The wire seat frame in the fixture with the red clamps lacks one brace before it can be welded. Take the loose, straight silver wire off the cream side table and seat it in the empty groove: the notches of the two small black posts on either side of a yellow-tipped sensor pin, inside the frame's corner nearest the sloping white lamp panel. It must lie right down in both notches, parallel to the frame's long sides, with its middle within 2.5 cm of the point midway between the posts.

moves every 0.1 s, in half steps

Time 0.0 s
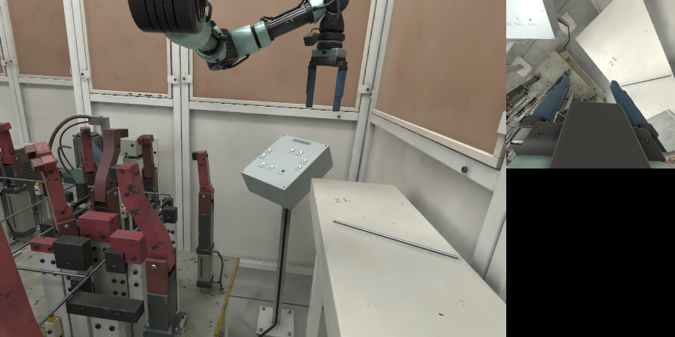C518 R549521447500600500563500422080e481488447

hold
R504502494e500494500
R508506484e498484502
R517514463500504500500e504474504
R528522443500510500500e516472502
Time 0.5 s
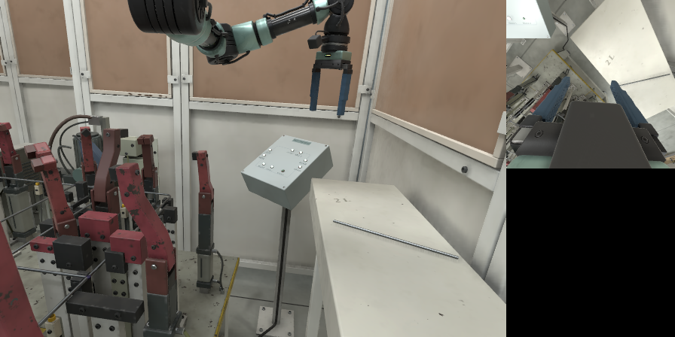C518 R552523441499600500561500421080e481485447

R538526431502520502500e530464497
R542528425502528502500e538452495
R540528425502532500500
R534526427502536500500
R534524429504536502500
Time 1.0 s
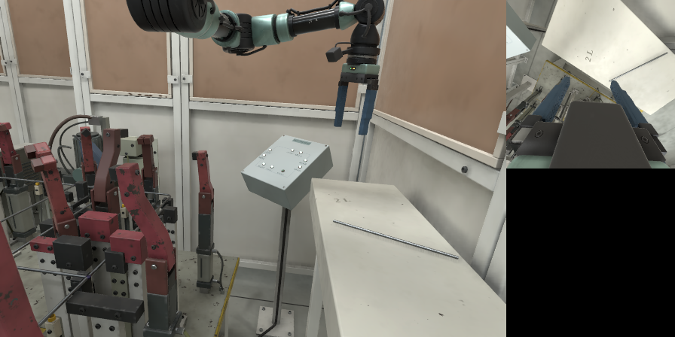C518 R562530421498600503536503407080e492479445

R536526431504536502500
R538526431504536500500e553476480
R538526431504536500492e553474476
R536526431504536500500e555498472
R534528431502536500500
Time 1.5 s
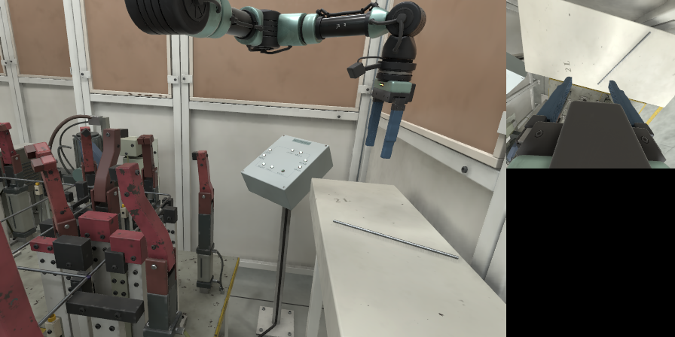C518 R572538402499600508502508400072e508477438

R534528433502536500500
R536526433504536498488
R534528433504536498500e549504461
R532532435504536498500
R532542437504536498500
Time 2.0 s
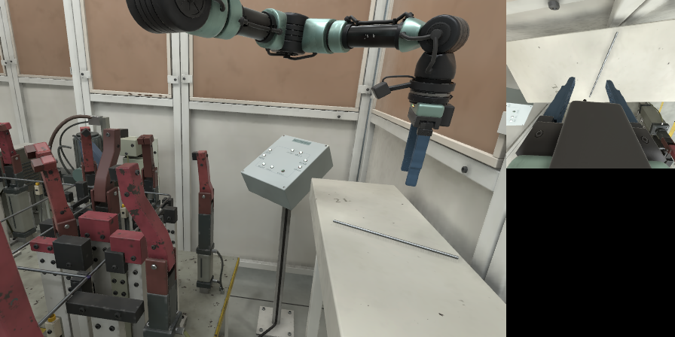C518 R581545385503599511471511405060e522479427

R536554435502534498500
R534566441502528498500
R527576453502522498500e531532457
R519568469502512498500
R512550486500504498500
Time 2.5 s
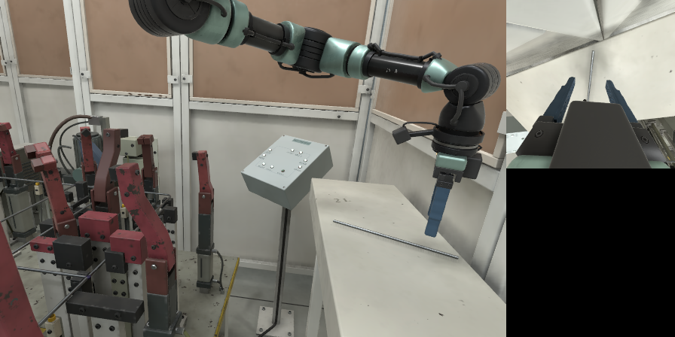C518 R589564371506599512450514415060e532488415

R506532494
R502518498
R500508500
hold
hold
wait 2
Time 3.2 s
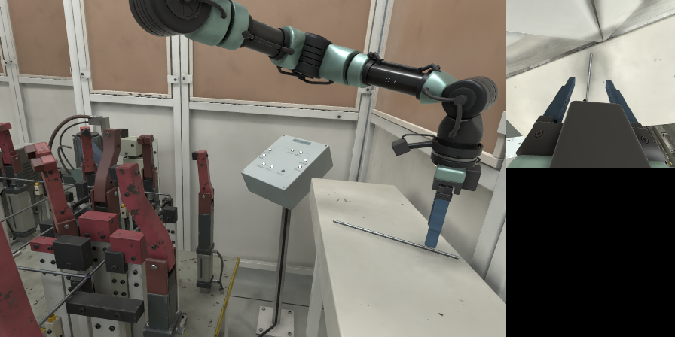C518 R589568371507599512450514415060e532491414

R504506502498500500488
R508516506498500502460
R510528506496500504462
R510538504492500504500
R506534502
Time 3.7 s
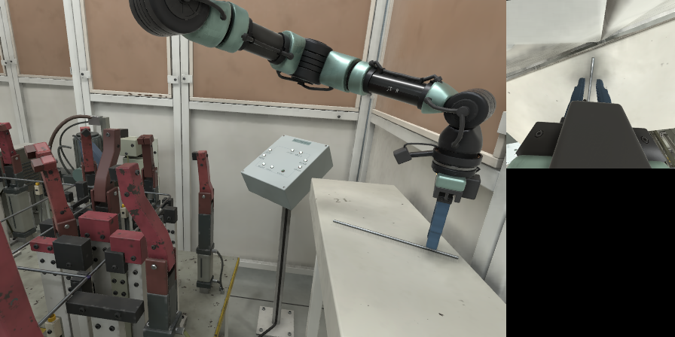C518 R591573372505599509449510414022e532495413

R502522502
R502510502
R502504500
hold
hold
R500502500500500500480
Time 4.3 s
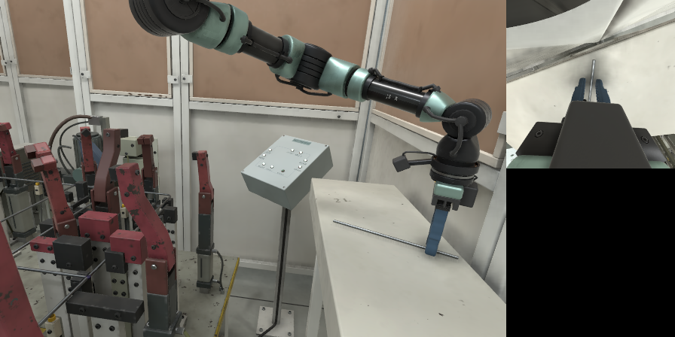C518 R592577372504600507449509414020e532496412

hold
hold
hold
hold
hold
R500498500e502490498
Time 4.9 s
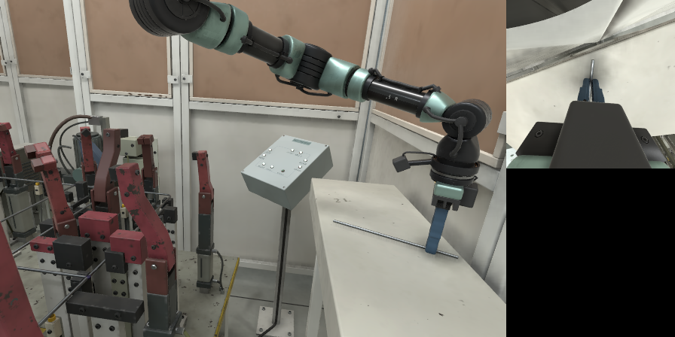C518 R592577372504600508449509414005e532496412

R500488500e502478498
R502472500e502468498
R500458500e500460500
R500446500e500454502
R500448500e500456502
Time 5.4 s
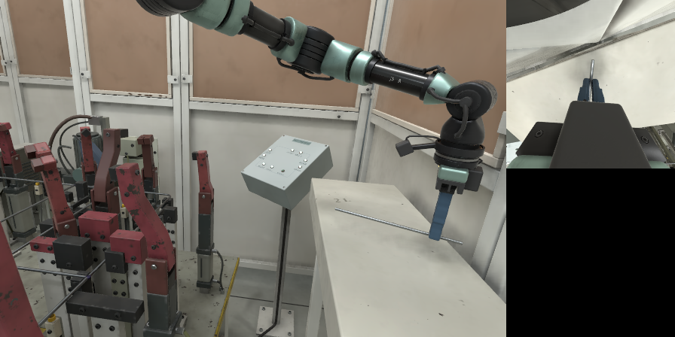C518 R592568372504600507449509414005e532487412

R500458500e500460500
R500460500e500460498
R500460500e500458498
R500454500e502454500
R500460500e500460500
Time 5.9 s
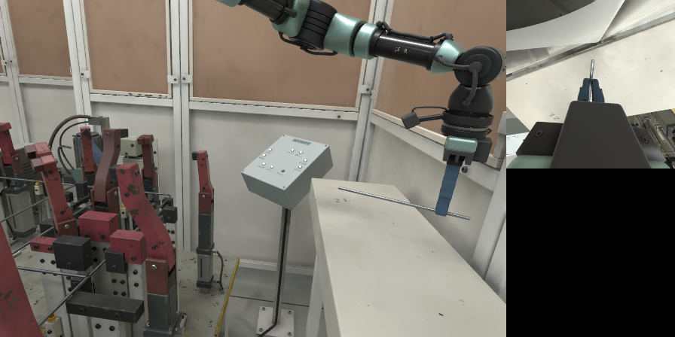C518 R592556372504600507449509414005e532475412

R500464500e500462498
R500472500e500464496
R500484500e500476498
hold
hold
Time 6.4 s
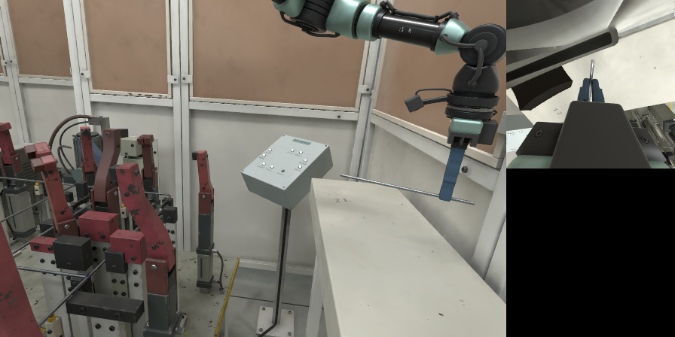C518 R592550372504600507449509414005e532468412

hold
hold
R498498500
R488494506
R476490513
R457486525500498502500
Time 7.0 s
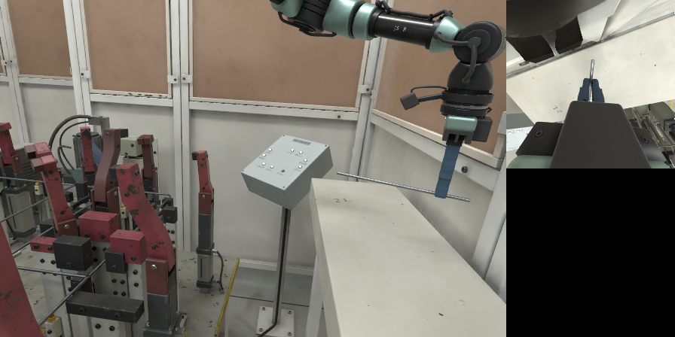C518 R589549373505600507449509414005e530467415

R437482540498494502500
R421478548496492504500e438488572
R411476551494490504500e428486572
R409478551492486506500e420488568
R411480551492484506500e416490560
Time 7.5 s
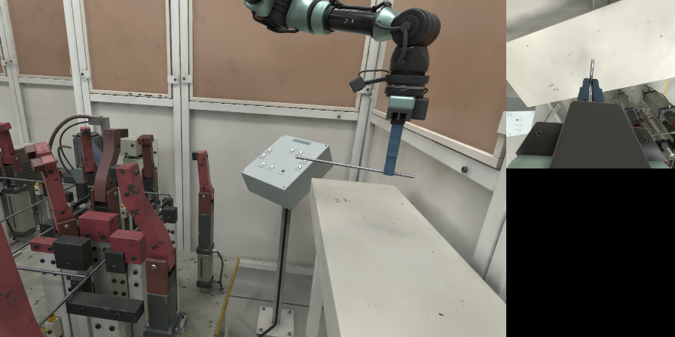C518 R568543386502600503457504410005e512465433

R414480555492486506500e410490555
R416478556492486506500e403488549
R414478559490484506500e395486541
R410482559490484504500e387484533
R408488555492486504500
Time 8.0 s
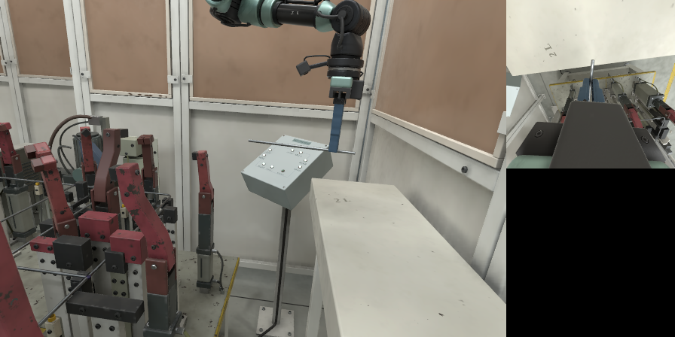C518 R544537402499600495471494405005e484461446

R409494553492486504500
R411496551490486504500
R413496551490486504500
R413494553492486504500e389478481
R414492555494486502500e393472473
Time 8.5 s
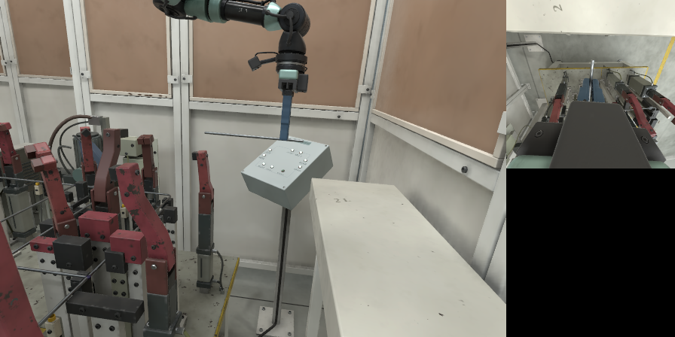C518 R519536416497599486484486402005e451458445

R414490555494490502500e399474465
R414490555496494502500e405474459
R412492559
R410496559
R410496557500500502500
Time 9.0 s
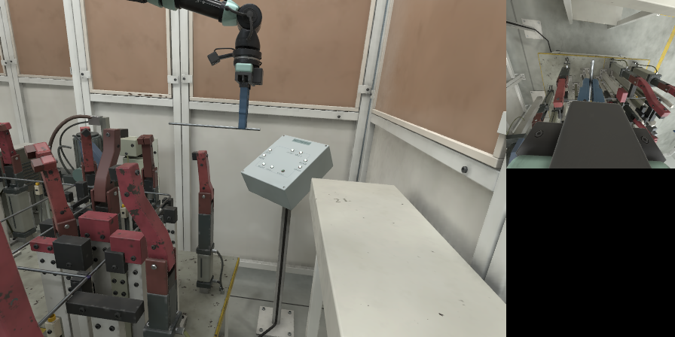C518 R495534432498599483489483402005e425451433

R408496555
R405496549
R403498543e452478447
R401502537e461482449
R401508533e463490449
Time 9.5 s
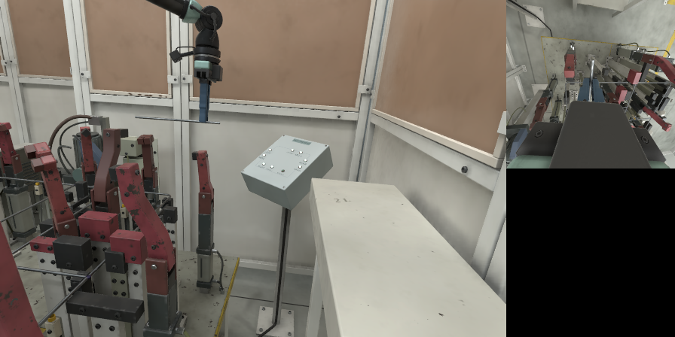C518 R468533444497598483489483402005e410447418

R403514525e467494451
R404524517
R408540513
R412552511
R418566508
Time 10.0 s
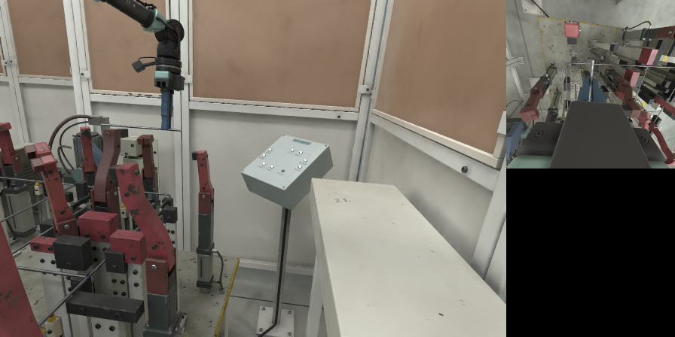C518 R442542449498598483489482402005e402449406

R424576506
R434584508
R446592508e506548504
R456594505
R464588503
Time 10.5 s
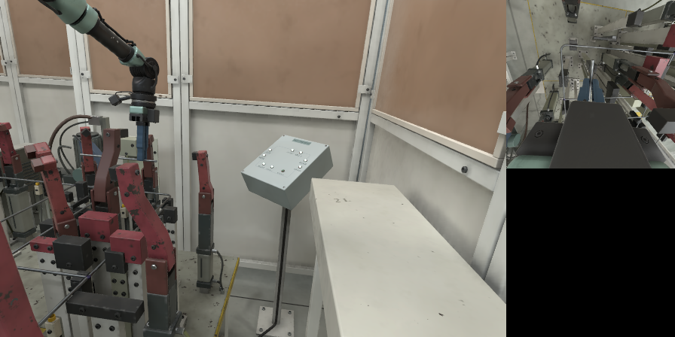C518 R425566451498598482489482402005e403463404

R472570501
R480548501
R488526500
R494512502
hold
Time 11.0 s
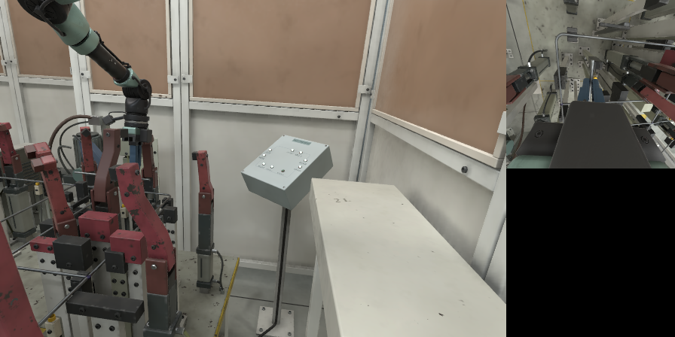C518 R420578451497598483489483402005e405471405

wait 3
R500500500
hold
hold
R508502494
R518504487
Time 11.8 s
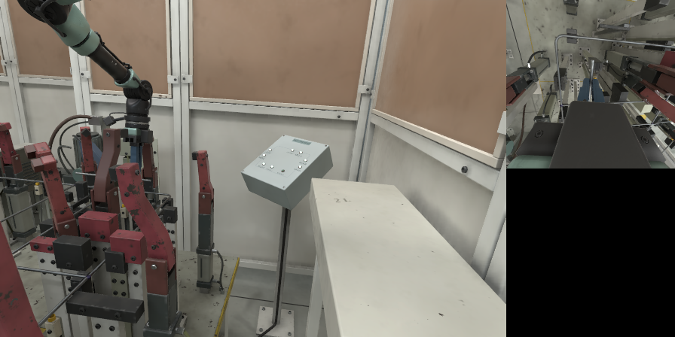C518 R421579451497598483489483402005e405471404

R531510477
R543516471
R547520469500498500500e504508500
R541522471
R531532479
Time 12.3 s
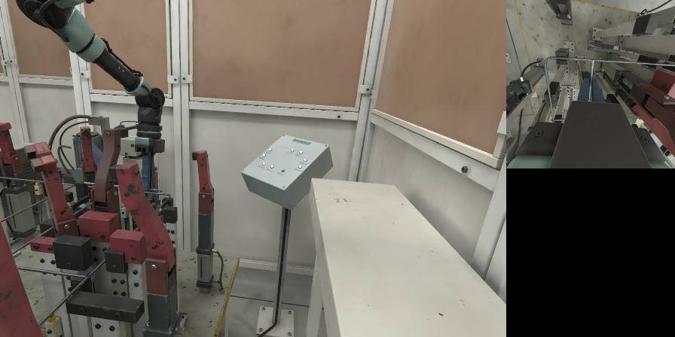C518 R432584443497599483490483402005e406473403

R522540487
R508536494
R500532500e512528498
R498528502e512532492
R498522502500500500500e510526492
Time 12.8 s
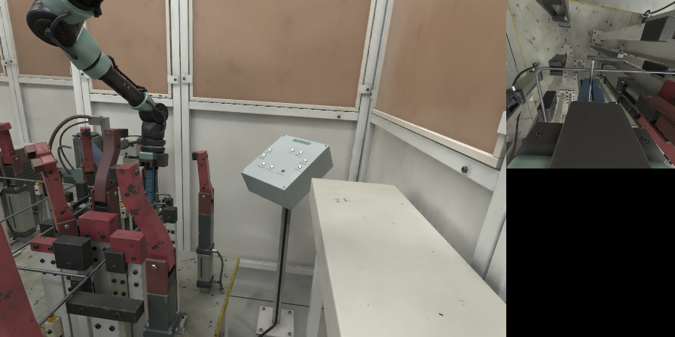C518 R434593442498598482490482402005e409481403

R498514500e506516496
R498514500
hold
hold
R498514500
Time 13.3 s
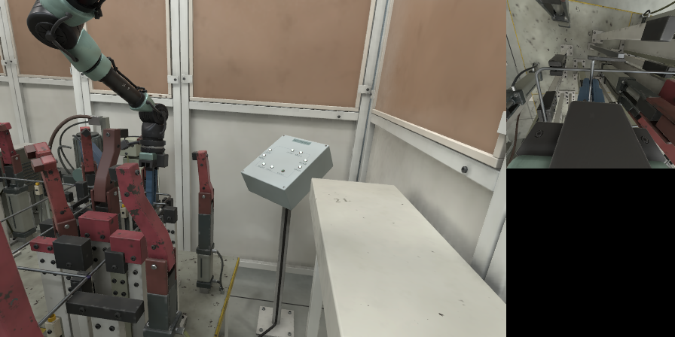C518 R434593442498598482490482402005e410482403

hold
R498512500
R498504502502500504500
R496496502502502506500
R496488502502502506500
R498482500500500506500
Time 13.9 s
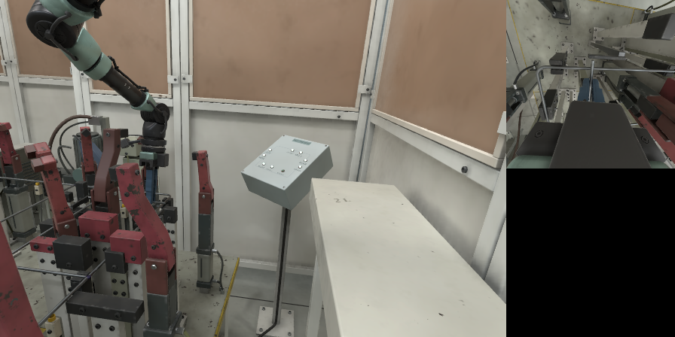C518 R433592442494598484490483402005e409481403

R498488500500500504500
hold
hold
hold
R500506498
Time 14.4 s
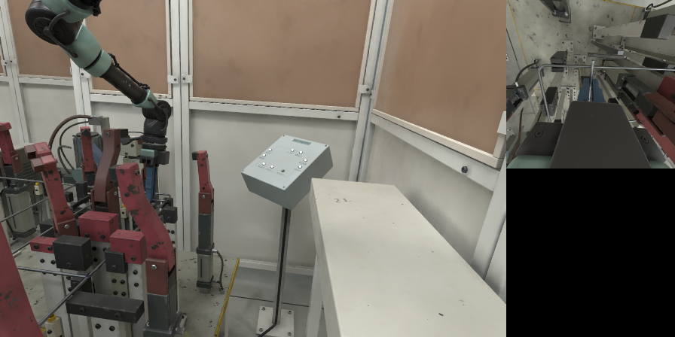C518 R433591443493598484490483402005e409480403

R500514498
R500518500
R500518502
R500514502
hold
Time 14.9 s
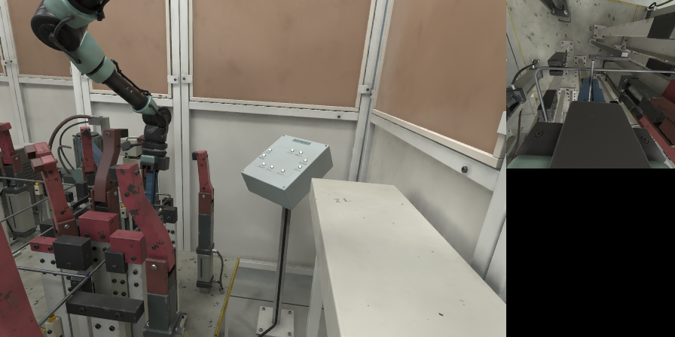C518 R433595442493598484490483402005e410483404

R500502500
hold
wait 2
R500500500498500500515
R500500500500500500514
hold
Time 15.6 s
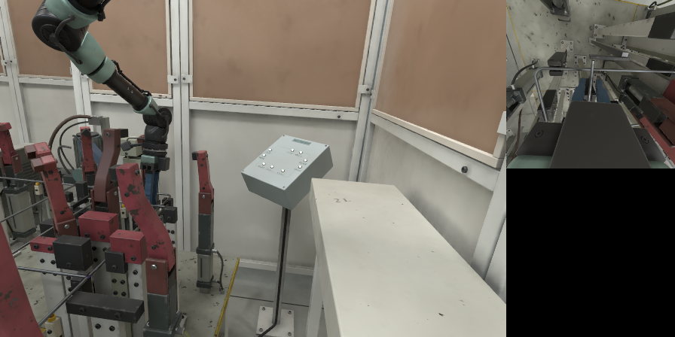C518 R433595442492598484490483402019e411483404

hold
R500496500
R500486502
R500468506
R500448510
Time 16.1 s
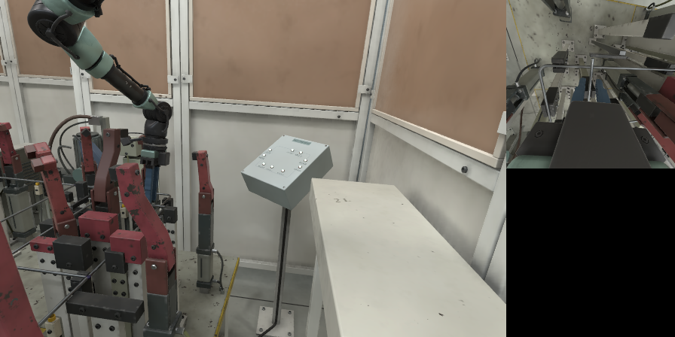C518 R433591443492598484490483402019e409481404

R502430514498500500515
R506416516
R508412516500500498523
R506412516
R506420516
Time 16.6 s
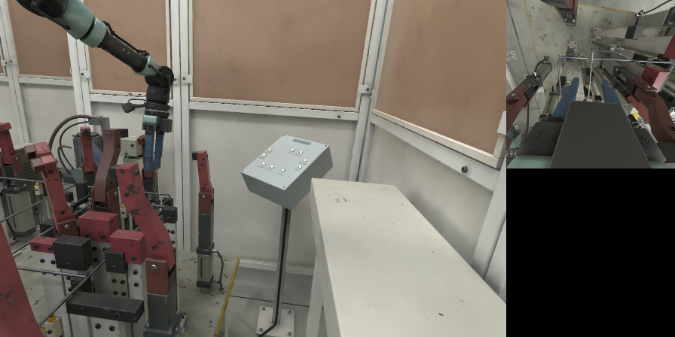C518 R435566448493598484490483402045e404468403

R506436514
R504454510
R502470508e500478510
R502484506
hold
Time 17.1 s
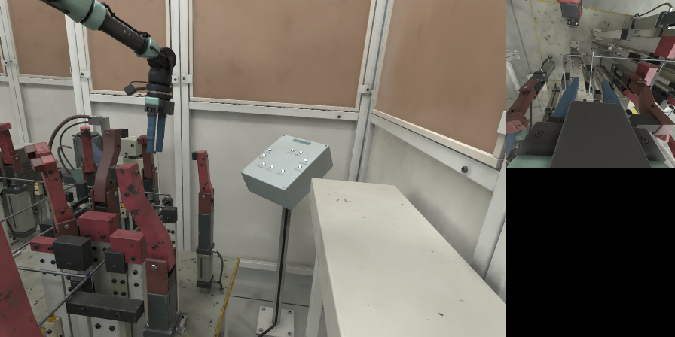C518 R436557450493598484490483402045e403461405

R500500500
hold
hold
hold
hold
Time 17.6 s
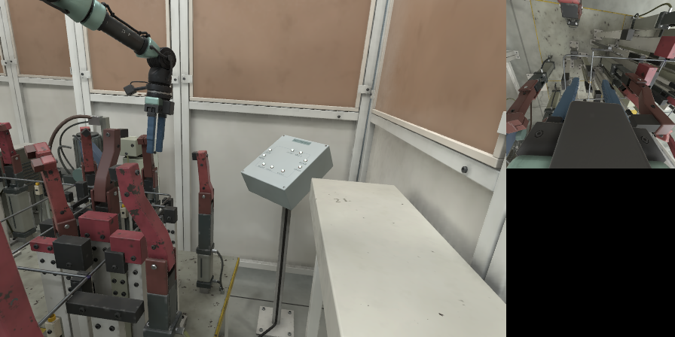C518 R436557450493598484490483402045e403461405

hold
hold
hold
hold
hold
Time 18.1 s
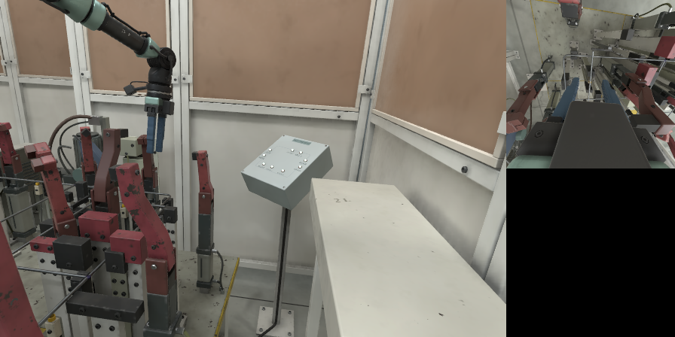C518 R436557450493598484490483402045e403461405

done
